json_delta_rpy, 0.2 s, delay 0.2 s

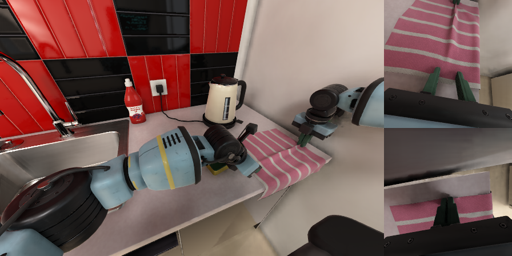R 431 -603 884, 1 -14 -99, -100 -6 0, 2. L 416 -326 887, 1 -70 -71, -100 0 -1, 34. Camera 220 -31 1247, 76 -29 -58, -35 -94 0

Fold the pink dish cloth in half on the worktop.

{"right": {"grip": 0.00}, "left": {"position": {"x": -0.1, "y": 0.2, "z": -1.0}}}
